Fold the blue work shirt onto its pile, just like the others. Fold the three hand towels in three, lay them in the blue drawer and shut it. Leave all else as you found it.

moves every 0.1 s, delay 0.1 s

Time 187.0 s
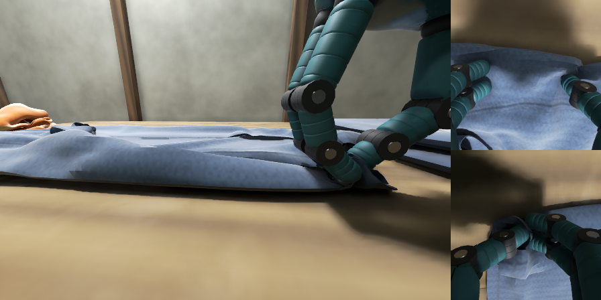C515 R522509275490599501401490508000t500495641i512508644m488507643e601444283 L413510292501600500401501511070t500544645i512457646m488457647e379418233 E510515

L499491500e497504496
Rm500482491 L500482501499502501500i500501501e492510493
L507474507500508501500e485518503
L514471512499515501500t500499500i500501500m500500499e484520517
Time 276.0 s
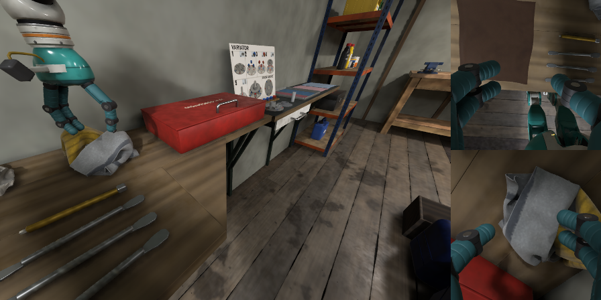C532 R424533330500600500400500500069t500457646i512542647m488544647e496467309 L409468250485598514570500572050t500534645i512467647m488467647e402425170 E454532

R499501500500503500500t500496500
R497502499500506501500t500501500i500496500m500496500
R496504497500510502500t500512500i500489500m500489500
R495507496501514502500t500505500i500497500m500497500
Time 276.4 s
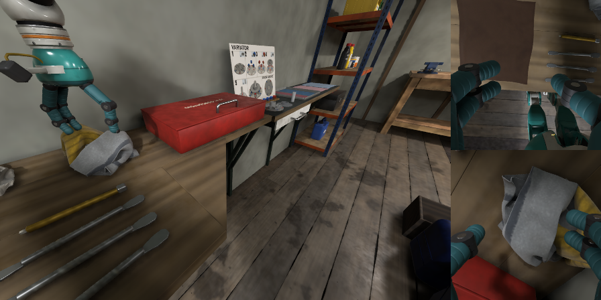C532 R423534329499600500400499506078t500451646i512546647m488546646e495468309 L409468250485598514570500572050t500534645i512467647m488467647e402425170 E454532

R495511496501516502500t500513499i500492500m500491500e498502498
R495514496500517502500t500499500i500497500m500497500e498503498
R496515497500515502500t500504500i500495500m500495500
R498518497500512501500t500504500i500497500m500497500
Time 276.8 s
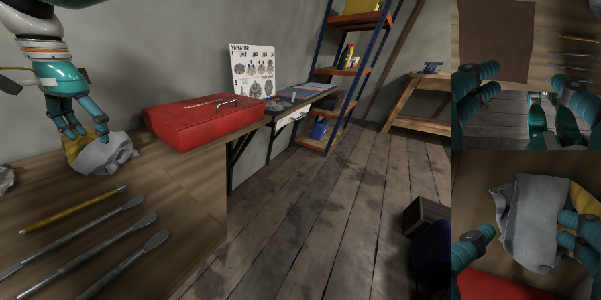C532 R421539328496600501405496530061t500460645i512538647m488538646e495469308 L409468250485598514570500572050t500534645i512467647m488467647e402425170 E454532

R498520499501508501500t500514498i500491499m500491499
R499525499t500503500i500497500m500497500
R500525499t500498500i500501500m500501500
R499519500
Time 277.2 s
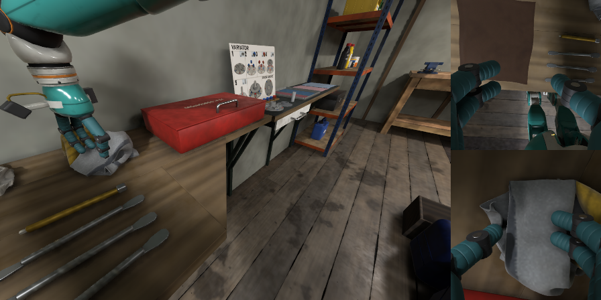C532 R421548327496600502408495539048t500467645i512533646m488533646e494474307 L409467250485598514570500572050t500534645i512467647m488467647e402425170 E454532

R500512501
R500505500i500501500
hold
hold
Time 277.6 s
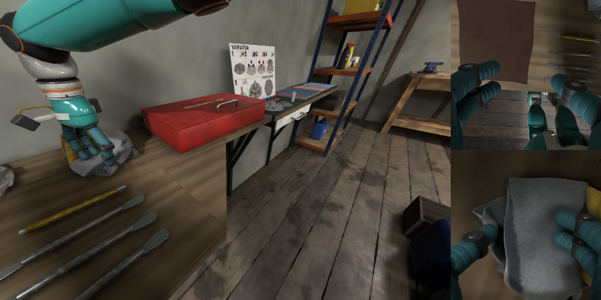C532 R420553327495600503408495539056t500463645i512536646m488536646e493478305 L409467250485598514570500572050t500534645i512467647m488467647e402425170 E454532

hold
R500501500
R500502500
R500503500
R500503500
R500504500
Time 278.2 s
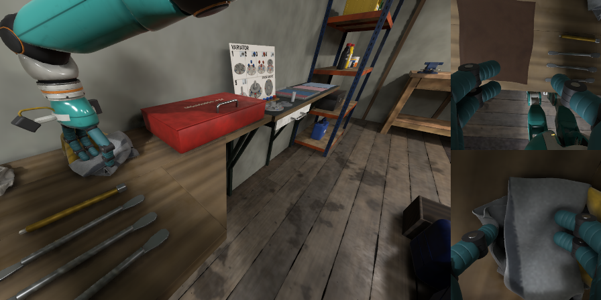C532 R420553327495600503408495539056t500463645i512536646m488536646e493478305 L409468250485598514570500572050t500534645i512467647m488467647e402425170 E454532

R500504500
R500503500
R500503500
hold
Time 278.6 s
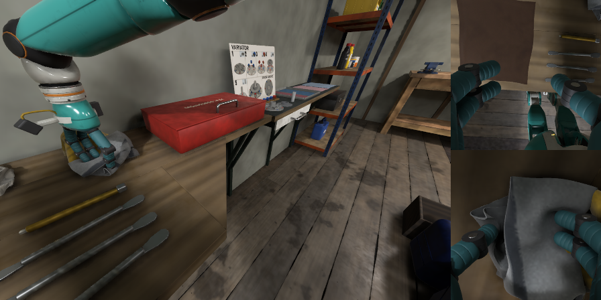C532 R420555327495600503408495539056t500463645i512536646m488536646e493479304 L409468250485598514570500572050t500534645i512467647m488467647e402425170 E454532

R500502500m500500501
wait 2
Rm500499500
hold
R500502500i500501501
hold
R500502500
R500503500
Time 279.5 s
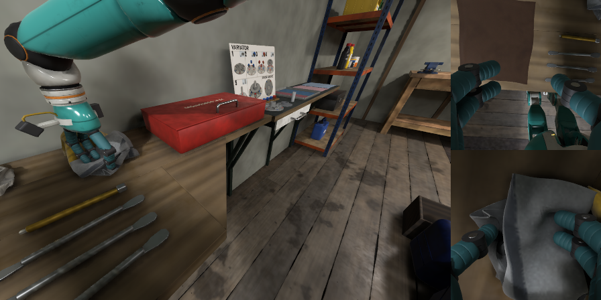C532 R420555327495600503408494539055t500463645i512535647m488536647e492480304 L409468250485598514570500572050t500534645i512467647m488467647e402425170 E454532

Ri500502500
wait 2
Ri500501500
Rt500509499i500494499m500493499
Rt500517497i500487498m500487498
Rt500522494i500483497m500483496
R501503500t500520495i500483497m500483497
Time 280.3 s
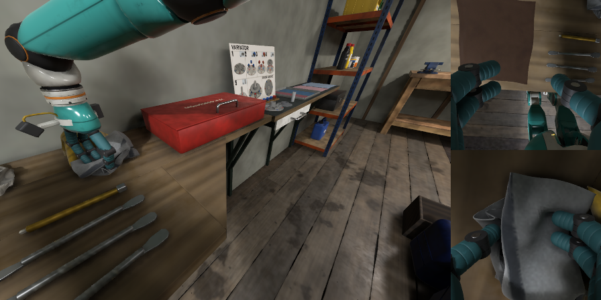C532 R420556327495600503408494539049t500466645i512533646m488533646e492480304 L409468250485598514570500572050t500534645i512467647m488467647e402425170 E454532

Rt500510498i500489499m500489499
Rt500502502i500495501m500495501
R500502500t500497503
R500503500t500497503i500499502m500500501
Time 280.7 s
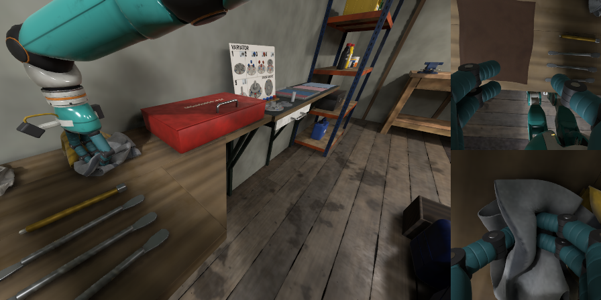C532 R420556327495600503408494539013t500487640i512517643m488516644e492480304 L409467250485598514570500572050t500534645i512467647m488467647e402425170 E454532

Rt500497502i500500502
Rm500501501
Rt500495501i500504501m500504501
Rt500491502i500509502m500509502
Rt500489502i500511502m500511502
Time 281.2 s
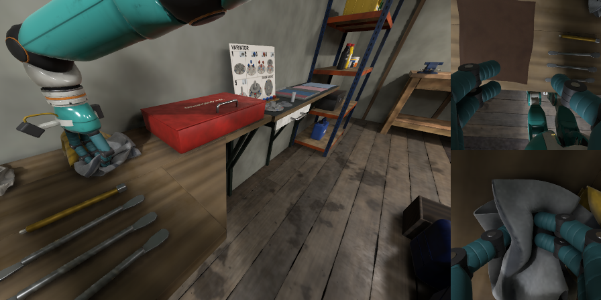C532 R420556328495600503408494539016t500483644i512516645m488516645e492480303 L409468250485598514570500572050t500534645i512467647m488467647e402425170 E454532

Rt500490501i500512502m500511501
Rt500490501i500511502m500509501
R501503499t500491502i500510502m500507501
Rt500491502i500509502m500505501
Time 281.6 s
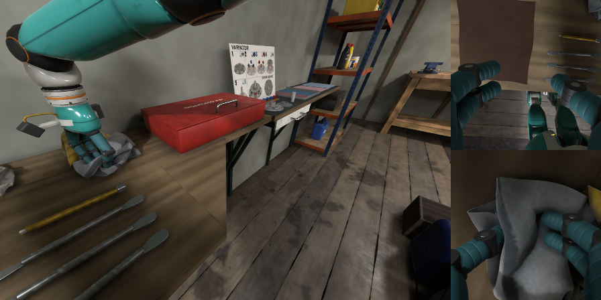C532 R420556328495600503408494539033t500475644i512524645m488527646e492480303 L409468250485598514570500572050t500534645i512467647m488467647e402425170 E454532

Rt500496501i500504501m500502500
R500503500t500507498i500494499m500493498
Rt500518495i500485497m500484496
Rt500526490i500479494m500478494
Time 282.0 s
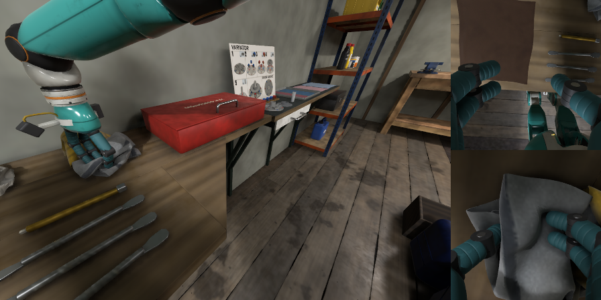C532 R420556327495600503408495539038t500473645i512527646m488529646e492480303 L409468250485598514570500572050t500534645i512467647m488467647e402425170 E454532

Rt500525489i500478493m500479493
R501502500500500501500t500516494i500485496m500485496
R501502500t500506500i500492499m500493500
R501503500500500501500t500503501i500494500m500497501
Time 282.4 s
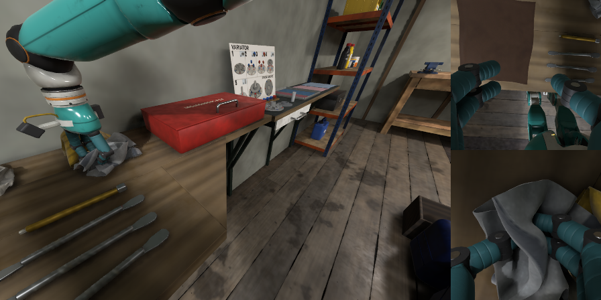C532 R420556327495600503408494539001t500493638i512512642m488511642e493480304 L409467250485598514570500572050t500534645i512467647m488467647e402425170 E454532

R500503499500500501500m500496500
R500504499500500501500t500504499
R500504499501500501500t500506498i500493498m500494498
Rt500510496i500490497m500491497
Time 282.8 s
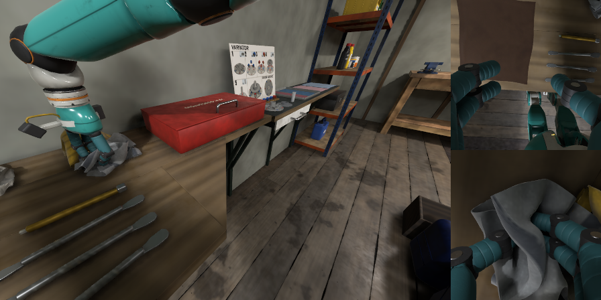C532 R420556328493600503408492539002t500491641i512511644m488511644e494480306 L409467250485598514570500572050t500534645i512467647m488467647e402425170 E454532

R500504499500500501500t500514493i500486495m500488495
R500504499500500501500t500520489i500481492m500483493
R501504499500500501500t500521488i500481491m500482492
Rt500522488i500480491
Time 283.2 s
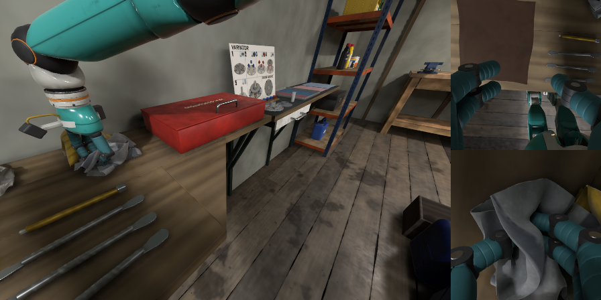C532 R420556327491599504408490539001t500492641i512510644m488510644e496479308 L409468250485598514570500572050t500534645i512467647m488467647e402425170 E454532

R500504499500500501500t500522487m500482491
Rm500481491
hold
hold
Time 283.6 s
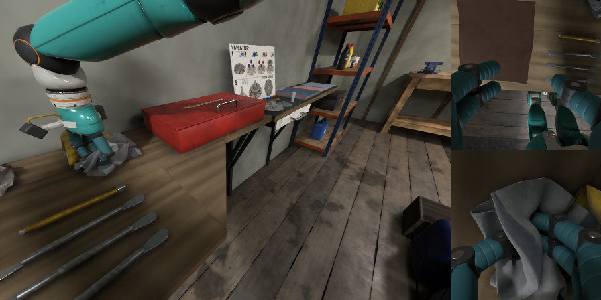C532 R420556328489599505409488539000t500493641i512510645m488510644e497479310 L409468250485598514570500572050t500534645i512467647m488467647e402425170 E454532

R500503499i500479490
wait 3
R501493499500500498500
R501485498499500497500
R501474498499500497500
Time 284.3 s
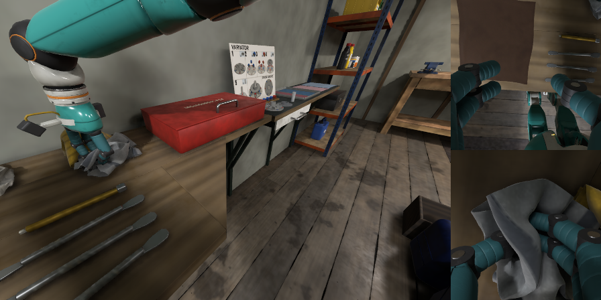C532 R421554327491599504408490539000t500493641i512509645m488509644e497478310 L409467250485598514570500572050t500534645i512467647m488467647e402425170 E454532

R502466498499499496500
R502463498500496498500t500522487
R502463498502494500500
R502463498503492501500
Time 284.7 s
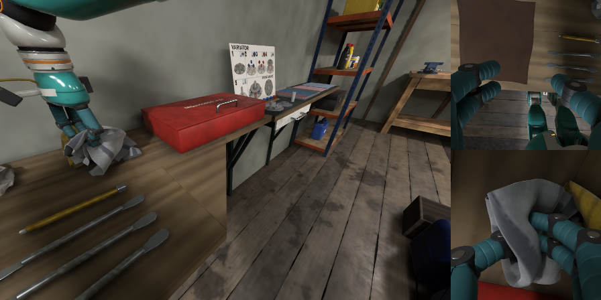C532 R421539326494600504407493535000t500493642i512509645m488509644e497471311 L409467250485598514570500572050t500534645i512467647m488467647e402425170 E454532

R501463498504489502500e511473510
R501463498505488503500e512473510
R501463498505489504500e513476508
R501463498505489504500
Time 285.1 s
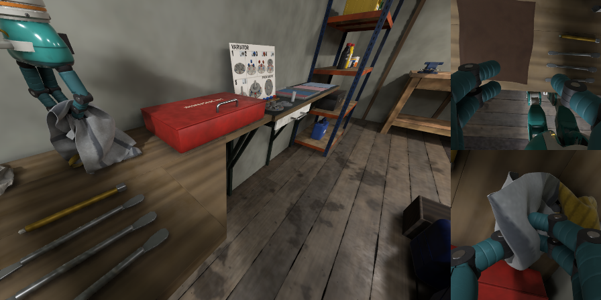C532 R422522326488599510403487519000t500493642i512509645m488509644e502459316 L409467250485598514570500572050t500534645i512467647m488467647e402425170 E454532

R501462499505488504500
R502465499504489503500
R502464499504489503500
R502463498506489503500
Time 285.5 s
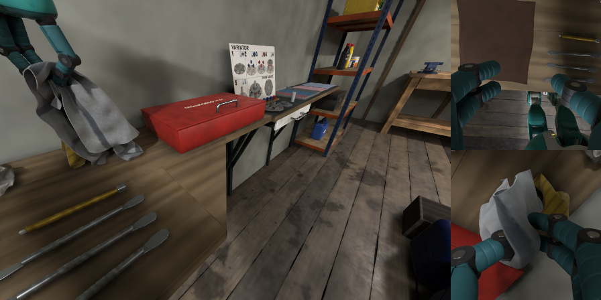C532 R422506325481597514402480501000t500493641i512510645m488509644e508451318 L409468250485598514570500572050t500534645i512467647m488467647e402425170 E454532

R502463497506490503500e510478501
R502463497506491503500e510478500
R503464497507491503500e510481500
R503463497507491503500e510482499
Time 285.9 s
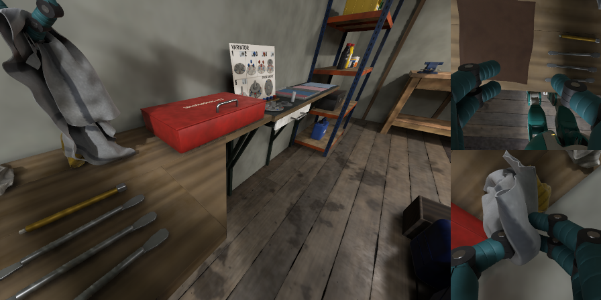C532 R423489324473594520404476484000t500494641i512510645m488509644e512441319 L409467250485598514570500572050t500534645i512467647m488467647e402425170 E454532

R503464497506491503500e510482498
R503464497506491503500
R503465497506491503500
R503472498505493502500
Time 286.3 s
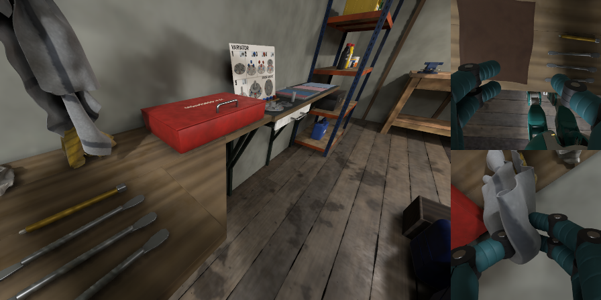C532 R424475323466591525408474470000t500494641i512510645m488509644e517434318 L409467250485598514570500572050t500534645i512467647m488467647e402425170 E454532

R502480498504495502500
R501491498502497501500
R500497500
hold
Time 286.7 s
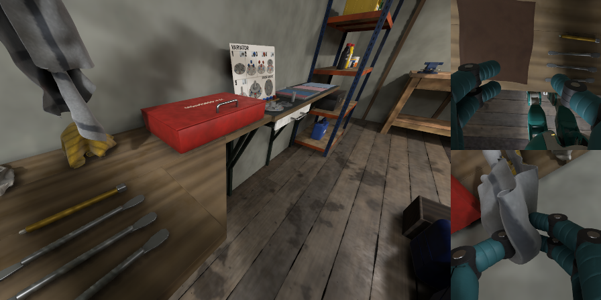C532 R425466322462588527412474461000t500494641i512510645m488509644e519430318 L409468250485598514570500572050t500534645i512467647m488467647e402425170 E454532

hold
R501491498
R502480495
R505470491
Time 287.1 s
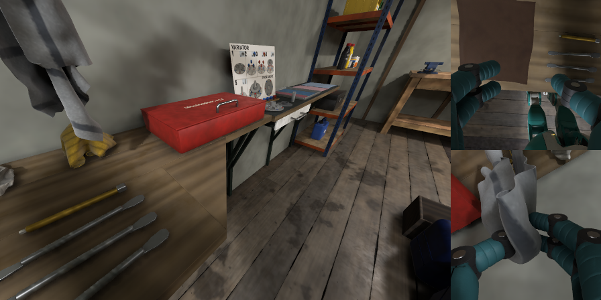C532 R425463322462588527412474461000t500494641i512510645m488509644e519429318 L409468250485598514570500572050t500534645i512467647m488467647e402425170 E454532

R507465489
R510467487e505481491
R513471485
R516475483501498498500
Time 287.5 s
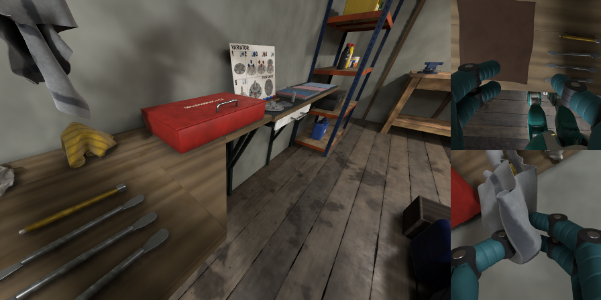C532 R429449316462588527412474461000t500494641i512510645m488509644e520422314 L409467250485598514570500572050t500534645i512467647m488467647e402425170 E454532

R517478480501494497500
R520482476501492496500
R522486475502492495500
R519490479502493496500
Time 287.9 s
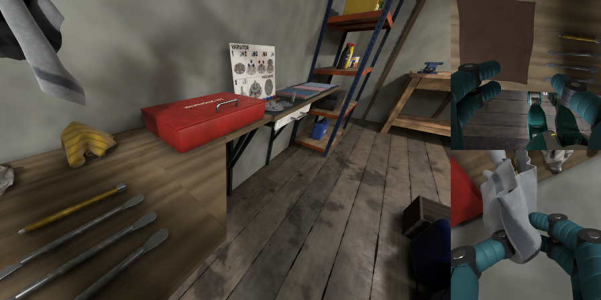C532 R437440307464590525414479453000t500494641i512510645m488509644e524417312 L409467250485598514570500572050t500534645i512467647m488467647e402425170 E454532

R514495485501495497500
R507498492500497498500
hold
hold
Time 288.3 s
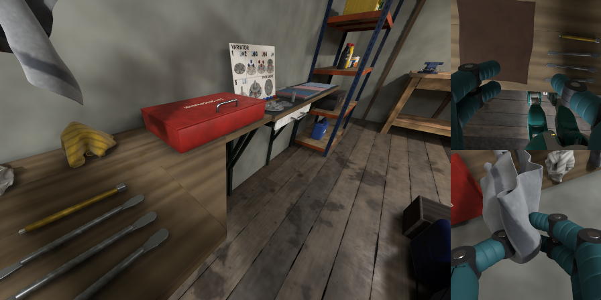C532 R442437301465591524417482447000t500494641i512510645m488509644e526415312 L409467250485598514570500572050t500534645i512467647m488467647e402425170 E454532

R500500500
B501501503
B502502509
B503503516
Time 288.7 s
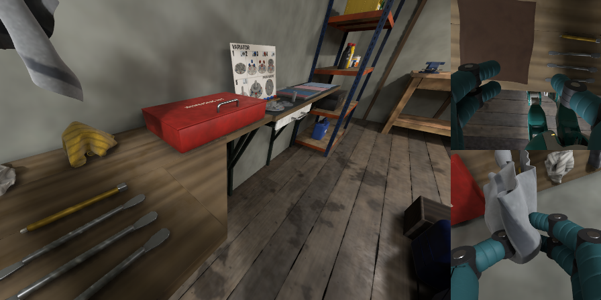C532 R442437301465591524417482447000t500494641i512510645m488509644e526415312 L409467250485598514570500572050t500534645i512467647m488467647e402425170 E454532

B504504522
B505506529
B506508536
B507509541
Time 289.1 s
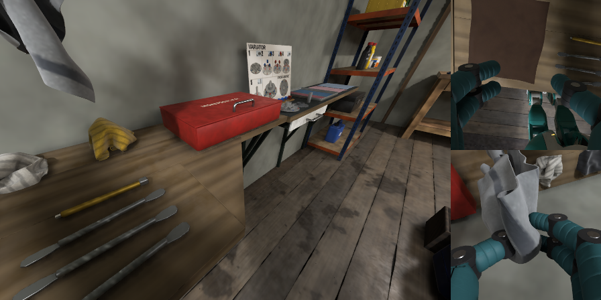C532 R442437301465591524417482447000t500494641i512510645m488509644e528415312 L409467250485598514570500572050t500534645i512467647m488467647e402425171 E454532

B508510547
B509511553
B510512558
B511513562
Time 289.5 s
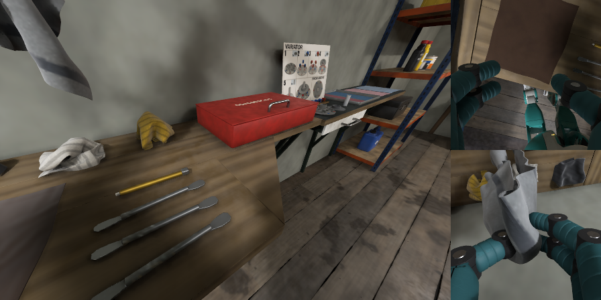C532 R442437301466591524417482447000t500494641i512510645m488509644e529415311 L409467250485598514570500572050t500534645i512467647m488467647e402425172 E454532

B512514567
B512515571
B513516574
R500500499t500521487 B513516576
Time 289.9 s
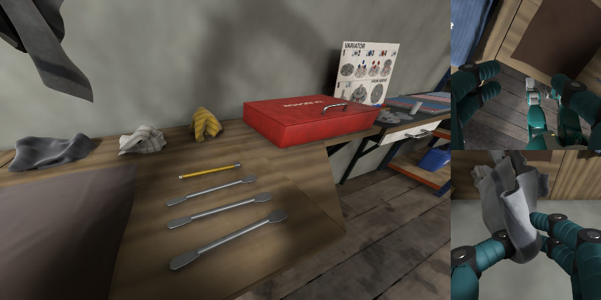C532 R442437301466591524417482447000t500494641i512510645m488509644e530415311 L409467250485598514570500572050t500534645i512467647m488467647e402425173 E454532

B514517579
B514518581
Rm500481490 B514518583
B514518583
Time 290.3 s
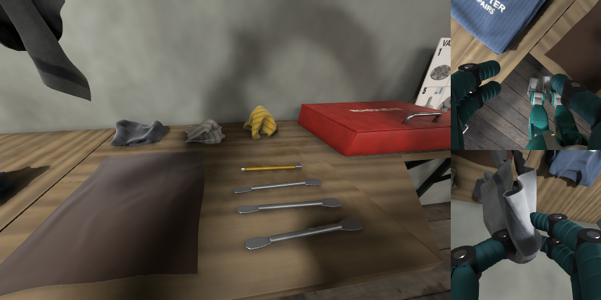C532 R442437301466591524417482447000t500494641i512510645m488509644e526415311 L409467250485598514570500572050t500534645i512467647m488467647e402425169 E454532

B514518583
B514517582
Ri500479489 B514517582
B513517580
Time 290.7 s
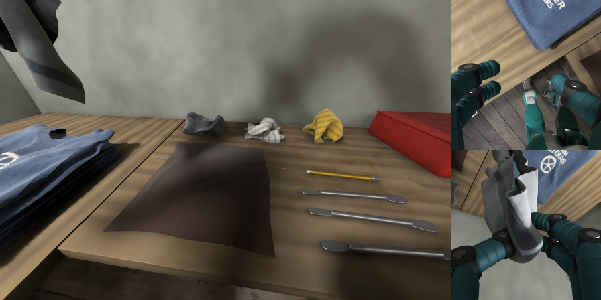C532 R442437301466591524417483447000t500495641i512510645m488509644e531415311 L409467250485598514570500572050t500534645i512467647m488467647e402425173 E454532

B513517578
B513516575
Rm500481491 B513516572
B512515569
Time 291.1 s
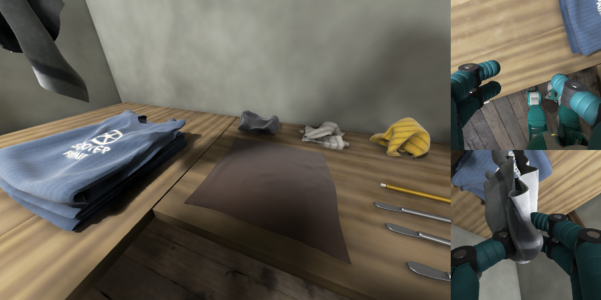C532 R442437301466591524417483447000t500495641i512510645m488509644e530415311 L409467250485598515570500572050t500534645i512467647m488467647e402425173 E454532

B511514565
B510513560
Rt500521487 B510511555
B509510550
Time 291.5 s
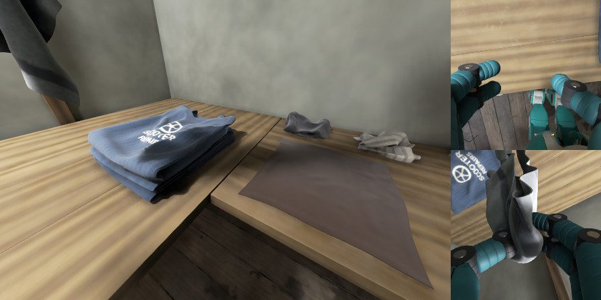C532 R442438301466591524417483447000t500495641i512510645m488508645e529415312 L409467250485598515570500572050t500534645i512467647m488467647e402425172 E454532

Ri500478489 B508509545
Rm500481490 B507508538
B506507532
B504505526
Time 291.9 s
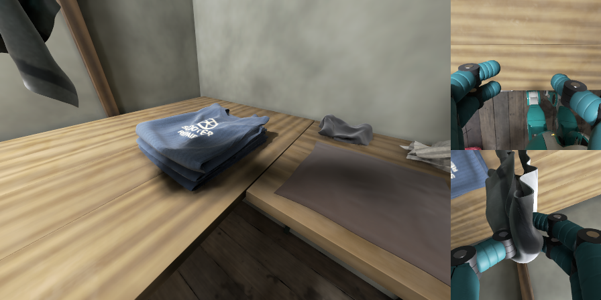C532 R442438301466591524417483447000t500495641i512509645m488508645e528415312 L409467250485598514570500572050t500534645i512467647m488467647e402425171 E454532

B503504519
B502503512
hold
hold
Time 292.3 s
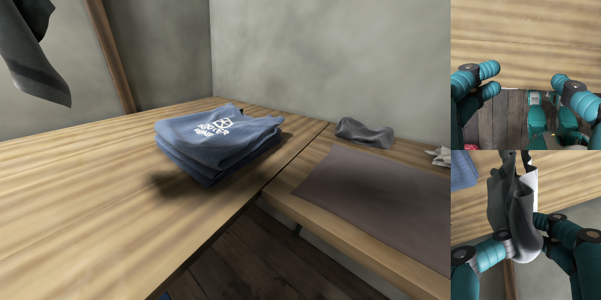C532 R442437301466591524417482447000t500495641i512509645m488508645e526415312 L409467250485598514570500572050t500534645i512467647m488467647e402425170 E454532

hold
hold
hold
hold
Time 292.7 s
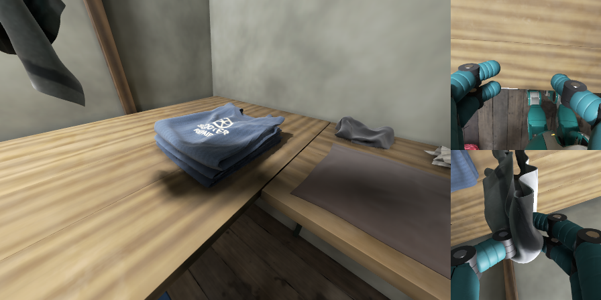C532 R442437301465591524417482447000t500495641i512509645m488508645e526415312 L409467250485598514570500572050t500534645i512467647m488467647e402425170 E454532

E505497
E526482
E557460
E591437
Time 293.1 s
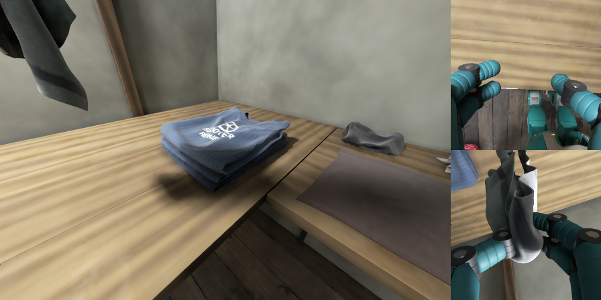C530 R447438304467591526414482452000t500495641i512509645m488508645e531416310 L410468255486598515574500567050t500534645i512467647m488467647e399426175 E458530

E615420
E624413
E616419
E592436
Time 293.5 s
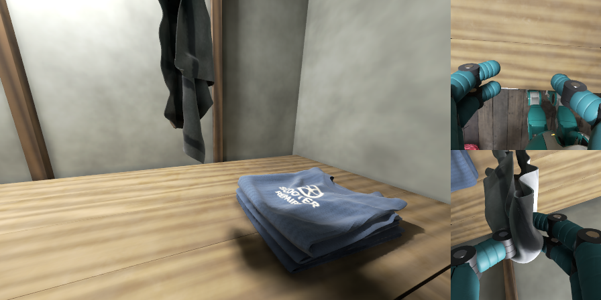C510 R489446319483591538402482497000t500495641i512509645m488508645e566424285 L433476292494598520597500526050t500534645i512467647m488467647e386434227 E485510

E556461
hold
hold
hold
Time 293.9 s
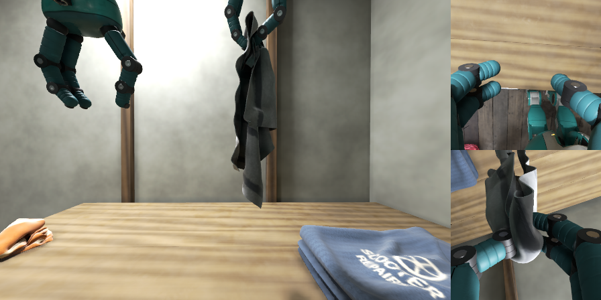C500 R512451319493591542404482522000t500495641i512509645m488508645e578428267 L452480307500598521600500501050t500534645i512467647m488467647e390438256 E500500

hold
hold
hold
hold
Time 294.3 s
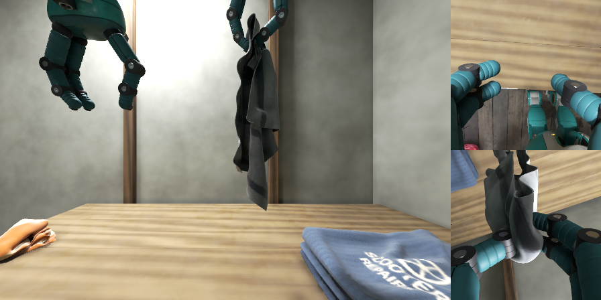C500 R513451319493591542404482523000t500495641i512509645m488508645e579428267 L452480307500598521600500500050t500534645i512467647m488467647e390438256 E500500

hold
L502500499503502498500
L504501498506505496500m500501500
L506502496508508494500
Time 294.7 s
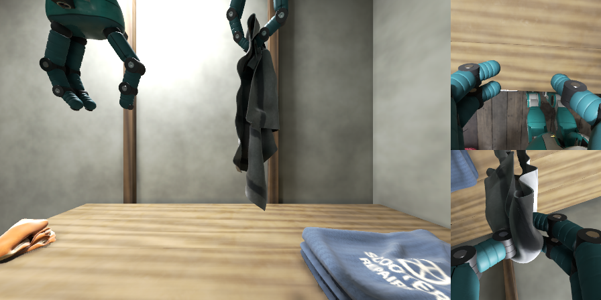C500 R513451319493591542404482523000t500495641i512509645m488508645e579428267 L453480307502597524600498498050t500534645i512467647m488467647e390438256 E500500

L507502496510510493500
L507502497511510493500
L508503496511510492500t500499500i500501500m500501500
L508503496511511492500
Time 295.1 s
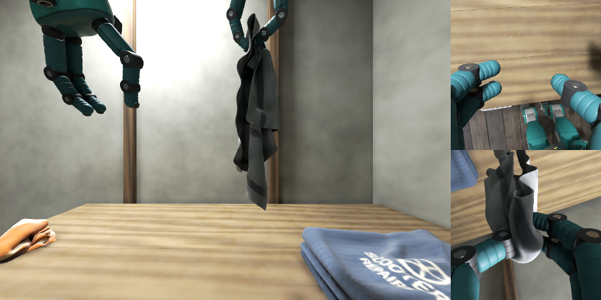C500 R513451319493591542404482523000t500495641i512509645m488508645e579428267 L457481306516592537598490482050t500534645i512467647m488468647e383441250 E500500

L508503496511511492500
L508503496511511492500
L508503497511510492500t500499500i500501500m500501500
L508503497510510492500m500501500
